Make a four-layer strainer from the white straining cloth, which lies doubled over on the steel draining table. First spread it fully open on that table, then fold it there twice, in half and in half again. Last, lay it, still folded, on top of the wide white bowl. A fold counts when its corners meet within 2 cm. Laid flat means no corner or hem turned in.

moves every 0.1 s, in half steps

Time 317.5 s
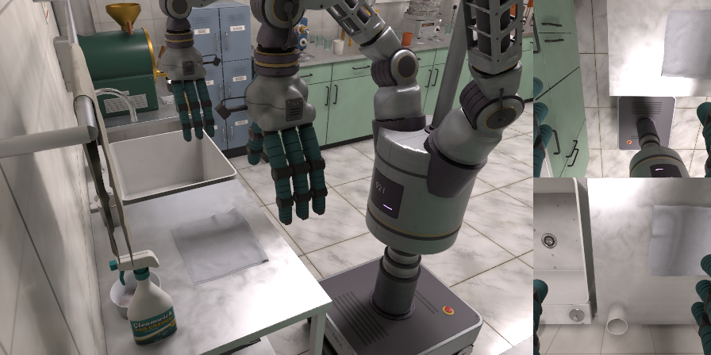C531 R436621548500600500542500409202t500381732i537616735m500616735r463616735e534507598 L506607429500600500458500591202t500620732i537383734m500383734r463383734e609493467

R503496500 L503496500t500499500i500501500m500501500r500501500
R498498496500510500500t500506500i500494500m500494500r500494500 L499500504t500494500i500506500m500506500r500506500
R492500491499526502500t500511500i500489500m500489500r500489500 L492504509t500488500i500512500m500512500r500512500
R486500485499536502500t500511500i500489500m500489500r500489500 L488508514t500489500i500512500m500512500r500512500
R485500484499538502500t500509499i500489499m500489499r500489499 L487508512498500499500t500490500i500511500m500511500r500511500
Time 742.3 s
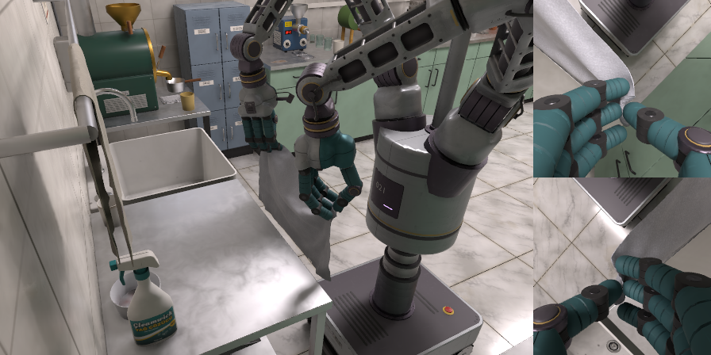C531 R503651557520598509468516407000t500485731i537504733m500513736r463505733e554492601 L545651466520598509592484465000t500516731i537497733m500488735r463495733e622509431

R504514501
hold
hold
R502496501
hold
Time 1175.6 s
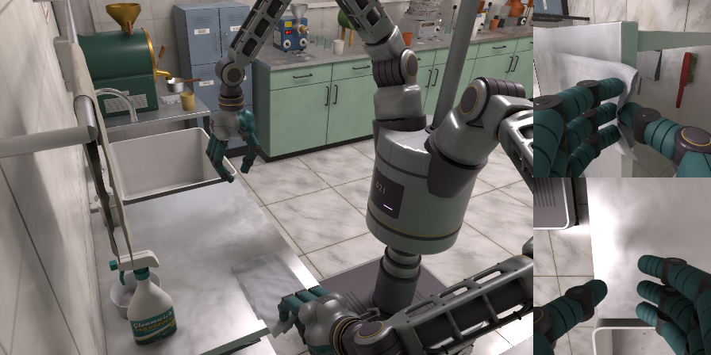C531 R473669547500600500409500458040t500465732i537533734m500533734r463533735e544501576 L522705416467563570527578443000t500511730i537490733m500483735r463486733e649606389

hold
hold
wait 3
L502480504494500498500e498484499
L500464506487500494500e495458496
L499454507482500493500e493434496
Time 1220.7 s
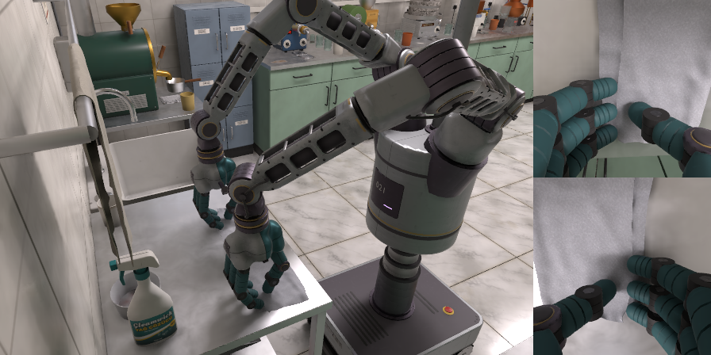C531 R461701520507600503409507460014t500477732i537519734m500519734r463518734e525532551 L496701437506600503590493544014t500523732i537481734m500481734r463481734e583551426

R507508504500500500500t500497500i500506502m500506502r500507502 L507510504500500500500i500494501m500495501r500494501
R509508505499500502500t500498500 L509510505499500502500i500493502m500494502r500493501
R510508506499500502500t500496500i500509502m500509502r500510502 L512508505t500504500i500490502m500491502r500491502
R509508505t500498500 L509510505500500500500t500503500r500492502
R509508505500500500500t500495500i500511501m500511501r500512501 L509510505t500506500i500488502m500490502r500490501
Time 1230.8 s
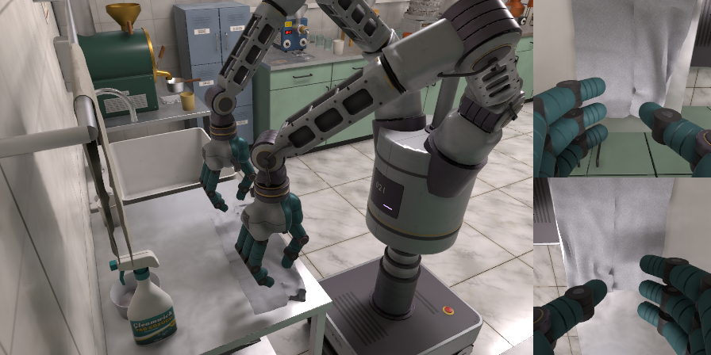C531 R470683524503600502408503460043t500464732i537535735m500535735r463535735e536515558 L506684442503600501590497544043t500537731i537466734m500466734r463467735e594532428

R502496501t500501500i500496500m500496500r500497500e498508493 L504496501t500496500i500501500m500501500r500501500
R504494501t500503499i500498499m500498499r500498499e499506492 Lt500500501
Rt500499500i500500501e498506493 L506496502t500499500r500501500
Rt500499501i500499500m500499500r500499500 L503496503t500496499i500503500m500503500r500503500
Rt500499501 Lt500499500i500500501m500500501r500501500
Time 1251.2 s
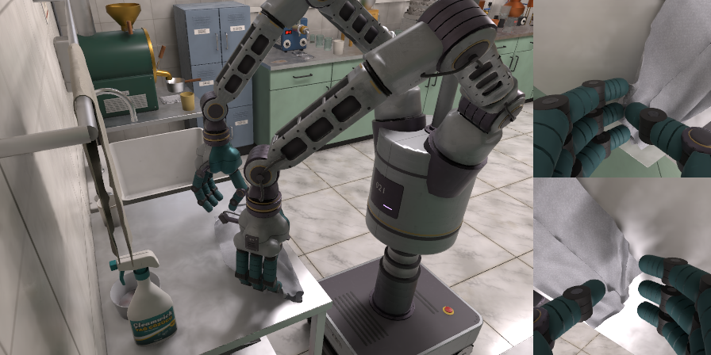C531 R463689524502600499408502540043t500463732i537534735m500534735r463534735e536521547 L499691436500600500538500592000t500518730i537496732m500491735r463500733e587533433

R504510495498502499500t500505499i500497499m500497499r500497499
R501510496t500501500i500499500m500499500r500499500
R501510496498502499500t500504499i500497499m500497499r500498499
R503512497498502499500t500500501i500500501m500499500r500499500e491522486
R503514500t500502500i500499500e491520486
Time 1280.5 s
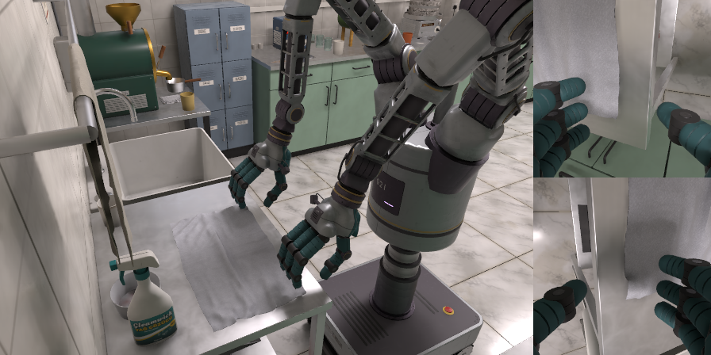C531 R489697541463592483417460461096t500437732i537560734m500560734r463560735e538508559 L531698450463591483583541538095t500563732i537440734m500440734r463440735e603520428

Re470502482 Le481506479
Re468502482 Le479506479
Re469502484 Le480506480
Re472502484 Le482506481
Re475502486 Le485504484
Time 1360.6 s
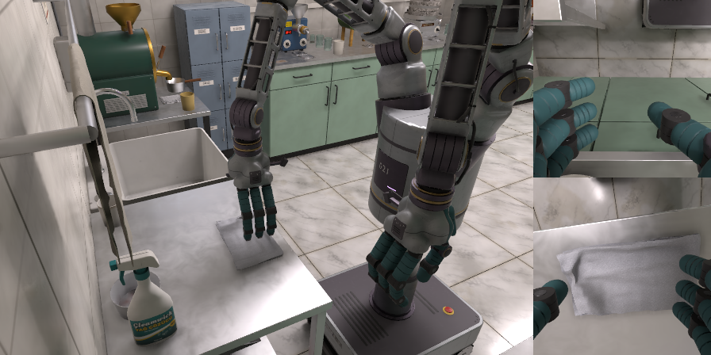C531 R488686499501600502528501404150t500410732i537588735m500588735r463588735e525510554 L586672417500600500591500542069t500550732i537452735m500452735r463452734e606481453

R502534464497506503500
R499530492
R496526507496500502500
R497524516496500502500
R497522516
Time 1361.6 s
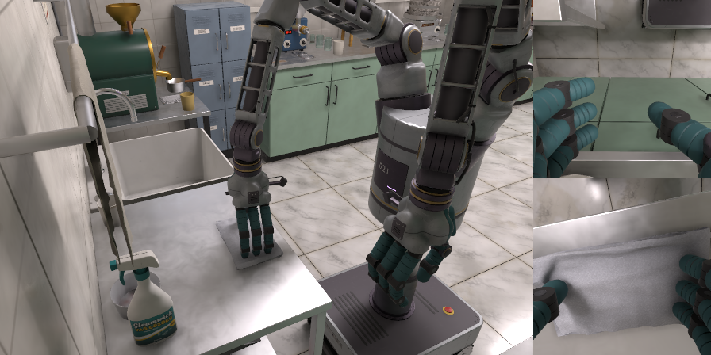C531 R487700497500600501525501403150t500410732i537588735m500588735r463588735e522520548 L586672417500600500591500542069t500550732i537452735m500452735r463452734e606481453

R500498506
hold
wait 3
R502498504 L500496503
R500498506r500500499
hold
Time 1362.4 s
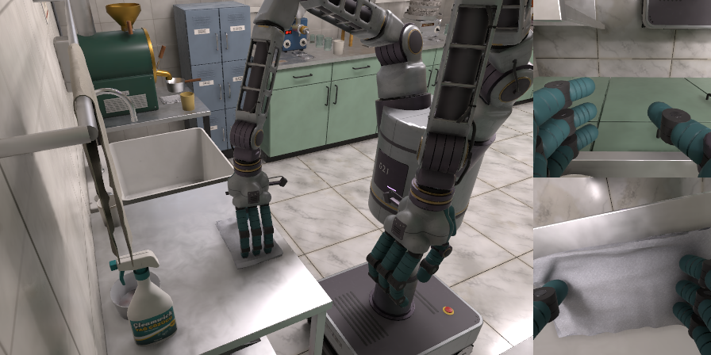C531 R487700498500600501525501403150t500410732i537588735m500588735r463588735e522520548 L586672417500600500591500542069t500550732i537452735m500452735r463452734e606481453

hold
hold
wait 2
R502500501
hold
R499500502500506500500
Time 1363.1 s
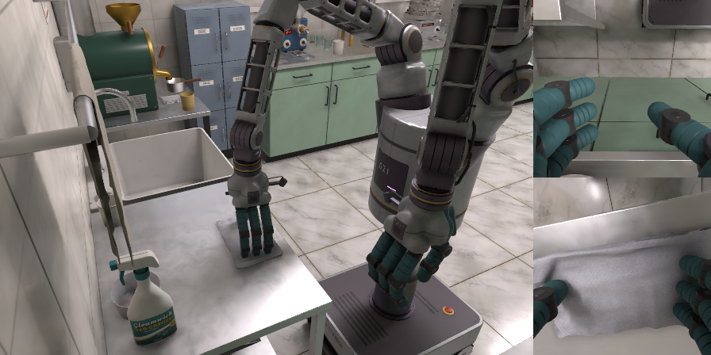C531 R487700498500600500525500403150t500410732i537588735m500588735r463588734e522520549 L586672417500600500591500542069t500550732i537452735m500452735r463452735e606481453

R497500503500512500500r500500501
R497500500502520501500
R496498502502526501500
R496498499502528501500
R494500500503528500500
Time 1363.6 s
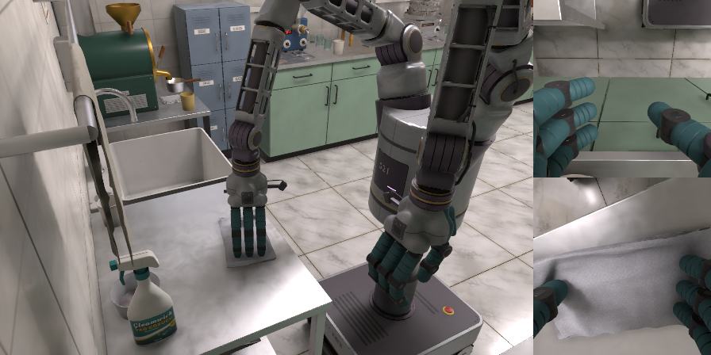C531 R486701497500600500504500400150t500410732i537588735m500588735r463589735e523520547 L586672417500600500591500542069t500550732i537452735m500452735r463452734e606481453

R496500499503530500500r500499500
R494500500503530500500
R496500502502520501500r500498500
hold
hold
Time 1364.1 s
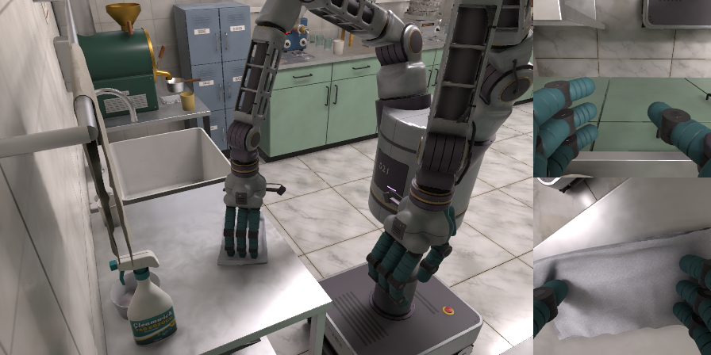C531 R485701496500600500487500401150t500410732i537588735m500588735r463588735e524520544 L586672417500600500591500542069t500550732i537452735m500452735r463452734e606481453

Rm500499499
R500498503503502500500
R497498500501514498500
R494498500501526498500
R492498501503532500500m500501501
R494498500503534500500
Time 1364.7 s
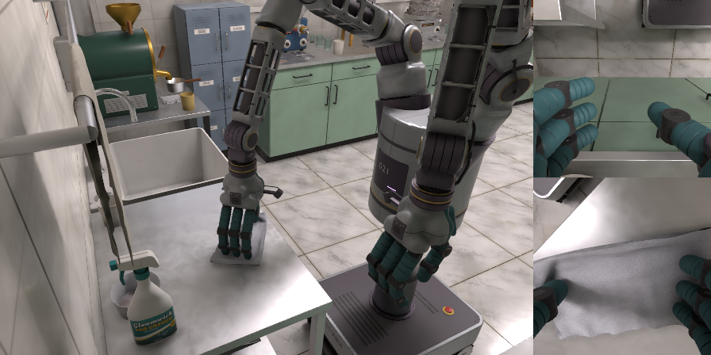C531 R483700496500600500469500405150t500410732i537588735m500588734r463588735e525520543 L586672417500600500591500542069t500550732i537452735m500452735r463452734e606481453

R496498499501534498500
R496498499500532500500
R494500500502532501500
R496500499503532500500
R494498500501532498500
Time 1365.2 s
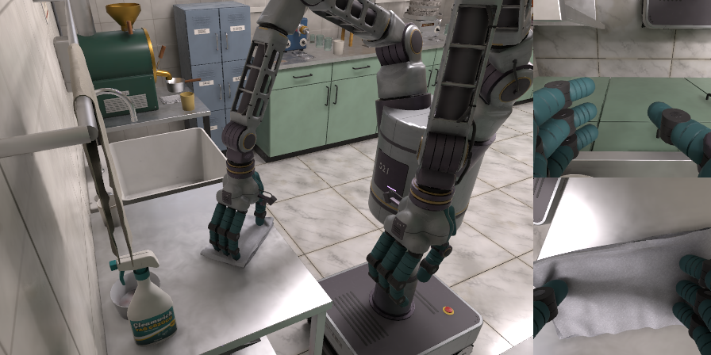C531 R482700495500600500441500419150t500410732i537588735m500588735r463588735e527520539 L586672417500600500591500542069t500550732i537452735m500452735r463452734e606481453

R494498500501532498500m500499500
R494500500501532498500
R497498500501532498500
R496498502501532498500
R496500502501530498500
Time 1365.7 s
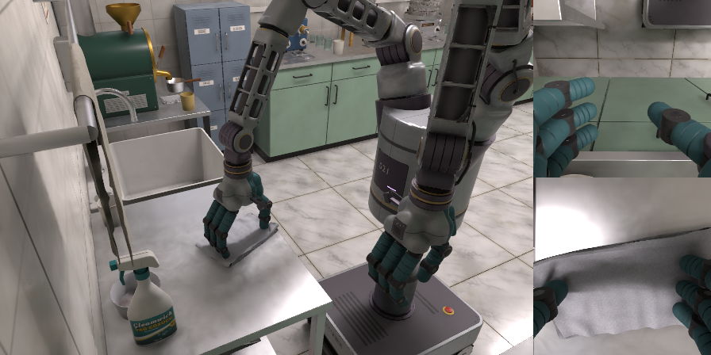C531 R480700494501600500420500440149t500410732i537588735m500588735r463588735e528521536 L586672417500600500591500542069t500550732i537452735m500452735r463452734e606481453

R496500502501528498500
R499500502500528500500
R499500502501528498500
R499500504501528498500
R499498504501526498500
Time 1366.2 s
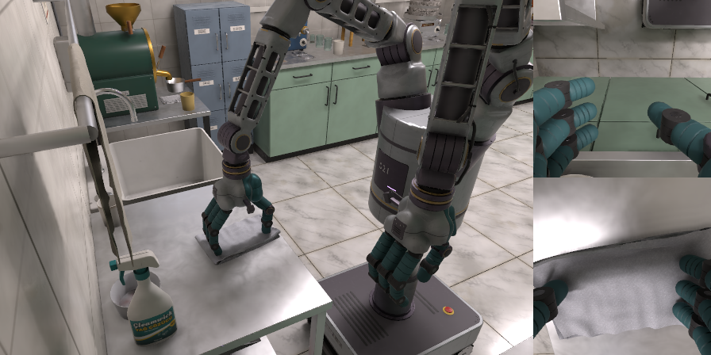C531 R479701494500600500407500463149t500410732i537588735m500588735r463588735e530521533 L586672416500600500591500542069t500550732i537452735m500452735r463452734e606481453

R500498503501524498500
R500500503501514498500
R500498503
R502492504
R502482504
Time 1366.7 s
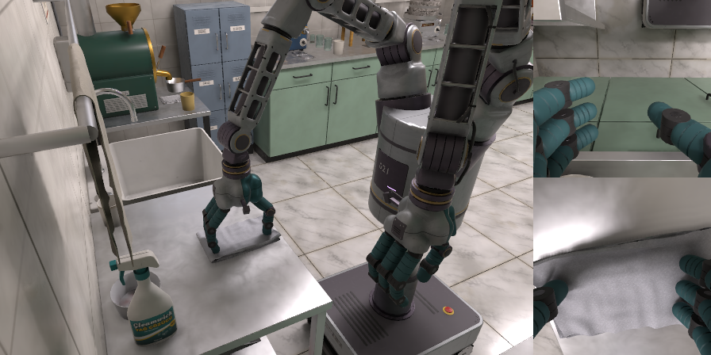C531 R479700494500600500404500472149t500410732i537588735m500587735r463587735e531521531 L586672417500600500591500542069t500550732i537452735m500452735r463452734e606481453

R500470503r500501500
R502462501t500503500i500497500m500497500r500498500
R505460504t500508500i500492500m500492500r500492500
R509460505t500512500i500488500m500488500r500488500
R512458508i500488500m500488500r500488500
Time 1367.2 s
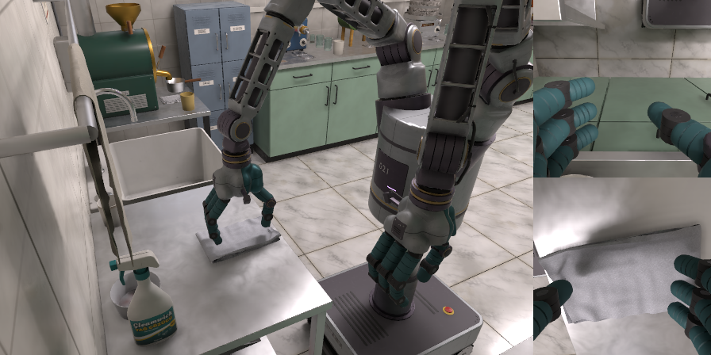C531 R480691494500600500404500471132t500418732i537579735m500578735r463578735e534515534 L586672416500600500591500542069t500550732i537452735m500452735r463452734e606481453

R519462511t500507500i500488500m500488500r500488500
R521472513t500505500i500488500m500488500r500488500
R522482514t500505500i500488500m500488500r500488500
R521490513500500500500t500508500i500488500m500488500r500488500
R522496514499500502500t500509500i500488500m500488500r500488500
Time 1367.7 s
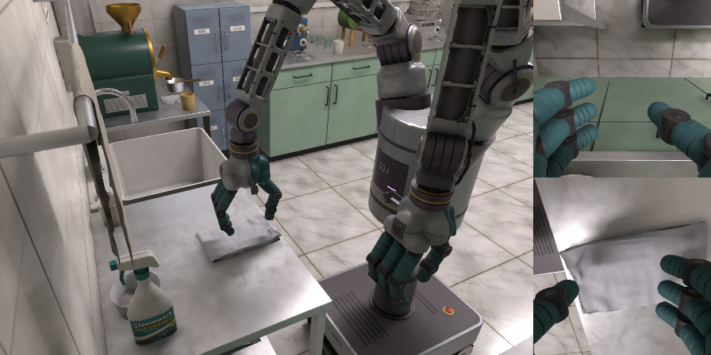C531 R485686497500600499404500471106t500427732i537561735m500560735r463561735e538508536 L586672417500600500591500542069t500550732i537452735m500452735r463452734e606481453

R524498515499498504500t500510500i500488500m500488500r500488500
R525496517498498506500t500512500i500488500m500488500r500488500
R527496515496498507500t500512500i500495500m500495500r500495500
R527500515498496509500t500512500i500495500m500495500r500495500
R527500518496496510500t500512500i500496500m500497500r500497500
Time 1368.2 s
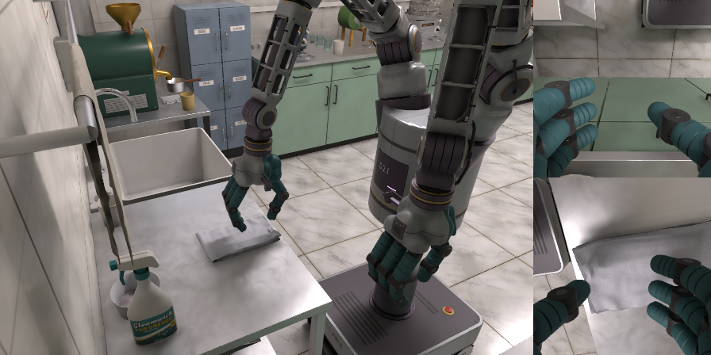C531 R492686500493600497405492469078t500443732i537549735m500548735r463548735e542503536 L586672417500600500591500542069t500550732i537452735m500452735r463452734e606481453

R528500519497496513500t500501500i500499500m500499500r500499500
R530502521495496515500t500502500i500497500m500497500r500496500
R533504520494494516500t500502500i500499500m500499500r500499500
R533506520493494518500t500505500r500499500
R531508522494494519500t500505500
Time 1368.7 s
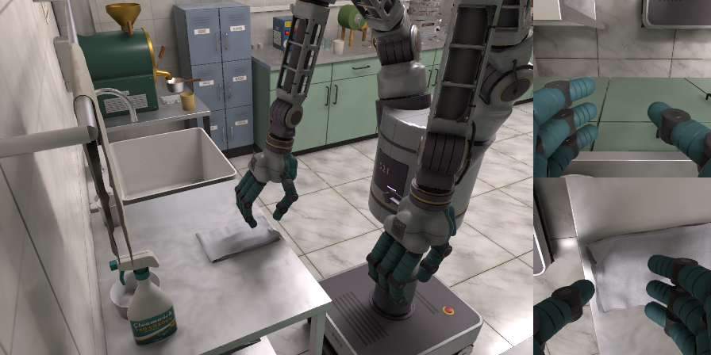C531 R499688505478597490409476466070t500448732i537546735m500546735r463546735e549498533 L586672417500600500591500543069t500550732i537452735m500452735r463452734e606481453

R534510525494494519500t500501500i500499500m500499500r500499500
R536510523493492520500t500504499i500497499m500497499r500498499
R537514524493492523500t500502500i500499500m500499500r500500499
R534514525494494522500i500501500m500501500r500501500
R522508517497496513500
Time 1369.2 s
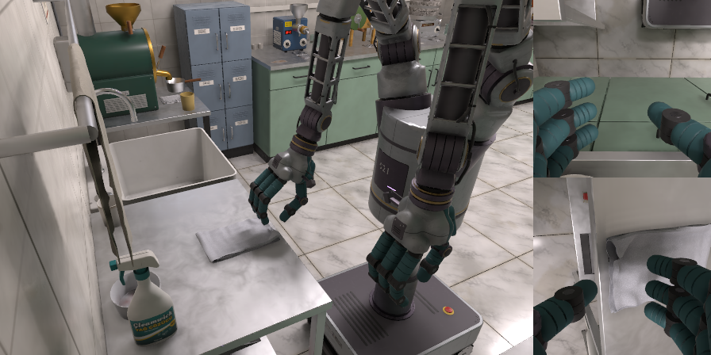C531 R507691510461590481418457462066t500451732i537545734m500545734r463545734e558502521 L586672416500600500591500542069t500550732i537452735m500452735r463452734e606481453

R508502507499498504500i500501500m500501500
hold
hold
R502520504500500500500t500499500i500501500m500501500r500501500
R503540505499500502500
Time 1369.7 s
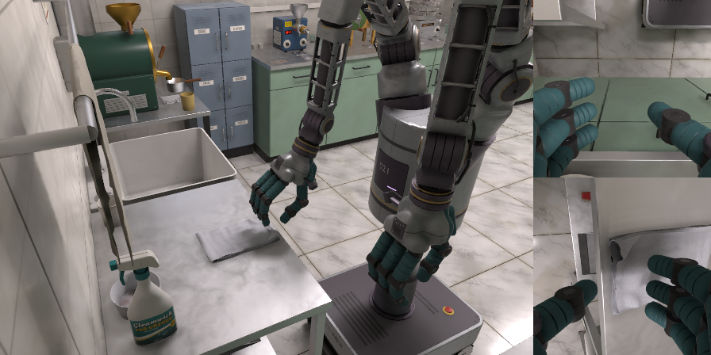C531 R507694510460590481419456462067t500451732i537546734m500546734r463546734e557505519 L586672417500600500591500542069t500550732i537452735m500452735r463452734e606481453

R502550507
R502542507499500502500
R502532507499500502500
R502524504
R502518501
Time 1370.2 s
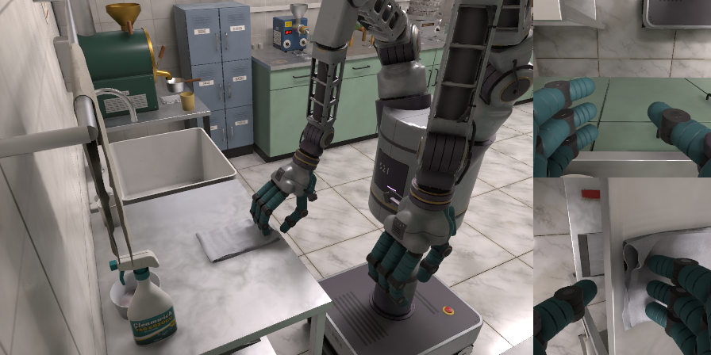C531 R507704511459589480419454462068t500450732i537546734m500546734r463547734e553516513 L586672417500600500591500542069t500550732i537452735m500452735r463452734e606481453

R503514503
R503510503
R500506503499500502500t500503500i500498500m500498500r500498500
R502502504499500504500i500499500m500499500r500499500
R506500505499500504500t500502500i500498500m500498500r500498500
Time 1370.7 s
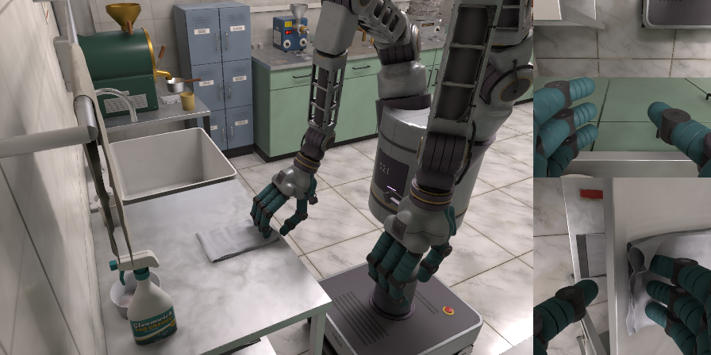C531 R507707511457588480420453463066t500452732i537546734m500546734r463546734e552520511 L586672417500600500591500542069t500550732i537452735m500452735r463452734e606481453

R506500505498500506500i500499500m500499500r500499500
R506500505498500506500t500504500i500498500m500497500r500497500
R506500505498500506500t500505500i500496500m500495500r500495500
R506498505496500507500i500495500
R506498505496500507500t500505500i500495500m500495500r500495500
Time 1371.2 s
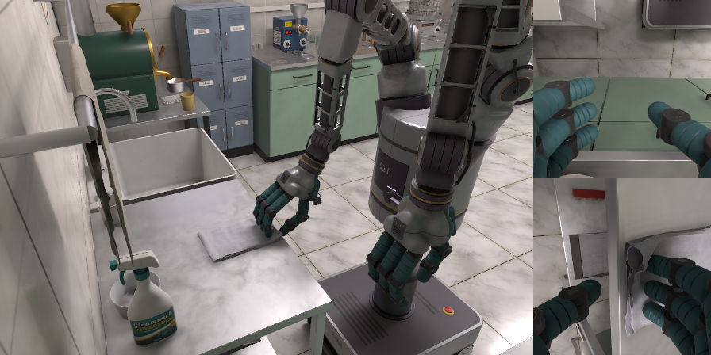C531 R508707512452585478423447464057t500457732i537542734m500542734r463542735e554524508 L586672417500600500591500542069t500550732i537452735m500452735r463452734e606481453

R506500505496500507500t500505500i500495500m500495500r500495500
R506500505495500509500i500495500m500495500r500495500
R506500505495500509500t500505500i500495500m500495500r500495500
R506500505495500509500i500495500m500495500r500495500
R508500507496500510500t500504500i500495500m500495500r500495500
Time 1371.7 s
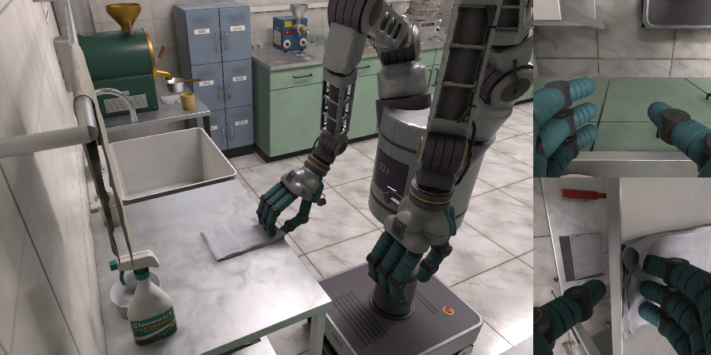C531 R509707512446580474428440466044t500463732i537536735m500536735r463536735e556530503 L586672417500600500591500542069t500550732i537452735m500452735r463452734e606481453

R508500507495500512500t500503500i500495500m500495500r500495500
R507500504495500512500i500499500m500499500r500499500
R506500505494500513500t500505499i500498499m500497499r500497499
R506500505494500513500t500504500i500495500m500495500r500495500
R506500505494500513500t500504500
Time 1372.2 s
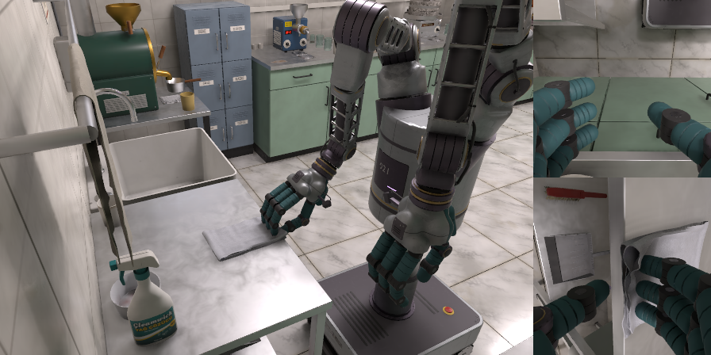C531 R510707512437572471434431469034t500469731i537531734m500530734r463530734e560540497 L586672416500600500591500542069t500550732i537452735m500452735r463452734e606481453

R506500505494500513500t500503500m500496500r500496500
R508500507493500515500t500504501i500495500m500495500r500495500
R508500507491500516500t500501500i500499500m500499500r500499500
R508500507490500518500t500504499i500497499m500497499r500497499
R506500505491500519500t500504500i500496500m500496500r500496500
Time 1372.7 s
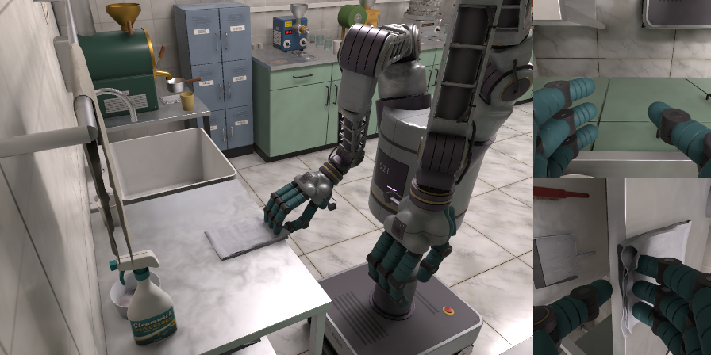C531 R512707513429561467444421474026t500473731i537526734m500526734r463526734e563554492 L586672417500600500591500542069t500550732i537452735m500452735r463452735e606481453

R505500504494500513500t500502500i500498500m500498500r500498500
Rt500505498i500498499m500498499r500498499
Rt500499500i500499500m500499500r500500501
Rt500502500i500498500m500498500r500498500
Rt500499502i500499501m500499501
Rt500501500r500499499
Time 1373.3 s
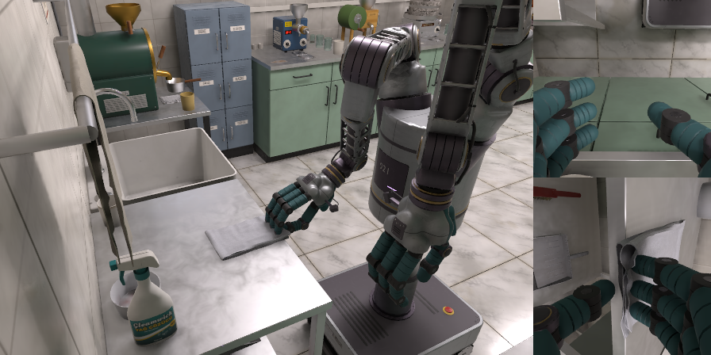C531 R512707513426558466448418476020t500475732i537523735m500523735r463523735e564560490 L586672417500600500591500542069t500550732i537452735m500452735r463452734e606481453

Rt500505498i500497499m500497499r500497499
Rt500500501i500499500m500499500r500499500
R500496503t500497501i500501500m500501500r500501501
R503488503
R500482500501500496500t500494500i500505500m500505500r500505500
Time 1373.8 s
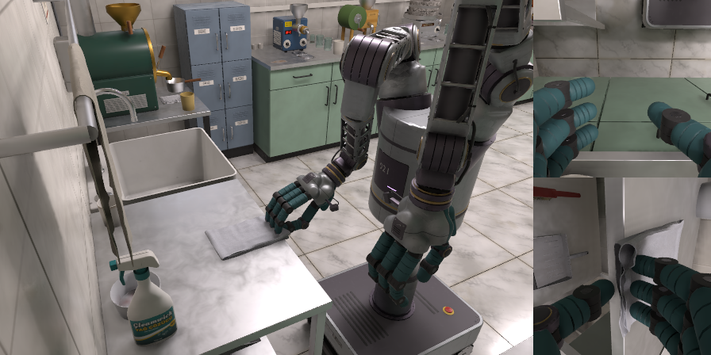C531 R512706513426558465447419476021t500474732i537524735m500524735r463524735e564559490 L586672417500600500591500542069t500550732i537452735m500452735r463452734e606481453

R494482498506500487500t500495500
R487486497513500476500i500503500
R487490497514500472500t500495500i500505500m500505500r500505500
R489494498512500474500i500503500m500503500r500503500
R494502500509500481500
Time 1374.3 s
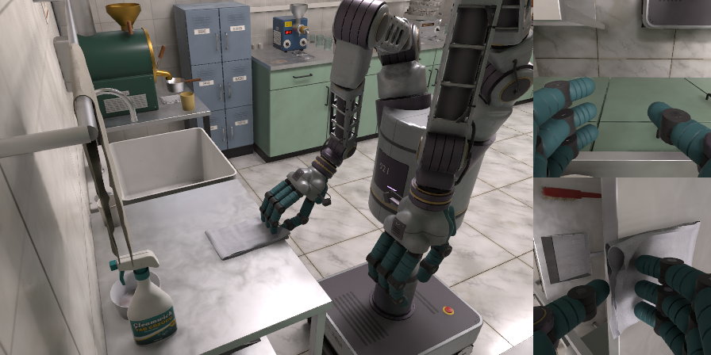C531 R509705512439574471433432469034t500467732i537530735m500530735r463530735e559538498 L586672417500600500591500542069t500550732i537452735m500452735r463452734e605481453

R499506502505500488500i500501500m500501500
R502506501e493496505
R500504503e501502496
R500502503501500498500
R503500503500500500500t500501500i500499500m500499500r500499500
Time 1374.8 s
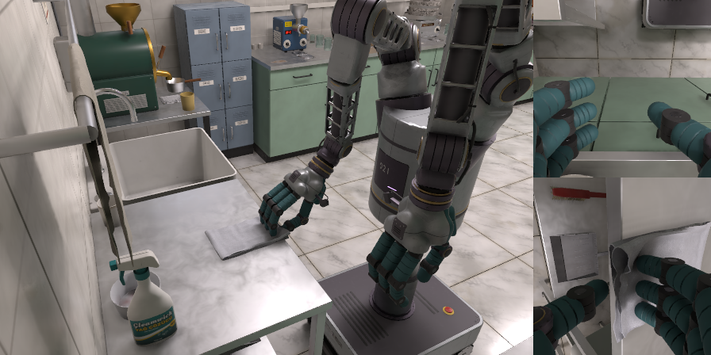C531 R509707512441576473431435467036t500467732i537531735m500531735r463531735e558535500 L586672416500600500591500542069t500550732i537452735m500452735r463452735e606481453

R505500504498500506500t500504499i500497499m500497499r500497499
R506502505494500510500t500504500i500496500m500496500r500496500
R509502505493500515500t500502500i500498500m500498500r500498500
R510502506491500516500
R510502506491500519500
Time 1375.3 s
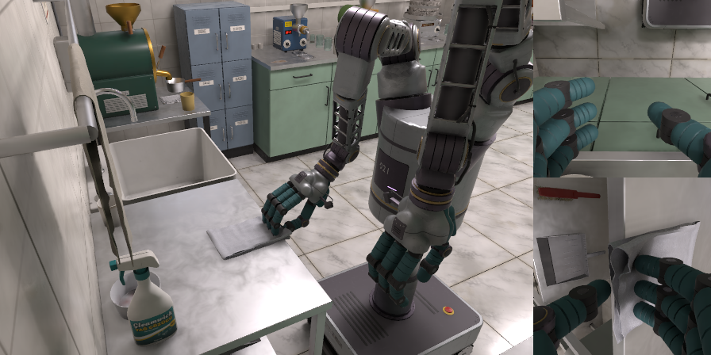C531 R511707513434568469438427471031t500470732i537529735m500529735r463529735e560545495 L586672416500600500591500543069t500550732i537452735m500452735r463452734e606481453

R508502507490500521500t500503499i500498499m500498499r500498499
R508502507490500521500t500501500i500498500m500498500r500498500
R508500507490500518500t500504500i500495500m500495500r500495500
Rt500504500
R500498503498500506500t500501500i500499500m500499500r500499500
